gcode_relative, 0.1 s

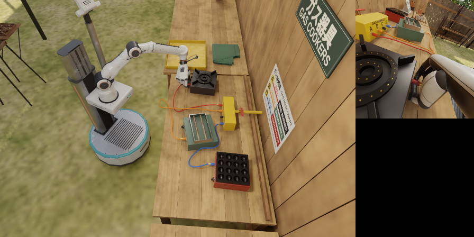R 621 411 846, 26 6 -96, 22 -98 0, 2, tips 24 50 154, 26 82 156, 10 63 90, -14 59 80, -31 59 73. Base. Camera 1221 -848 2212, -30 52 -80, 88 47 -2

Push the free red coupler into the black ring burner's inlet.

G91 G1 X-0.7 Y0.0 Z0.7 A0.0 B0.0 C0.0 S0.0
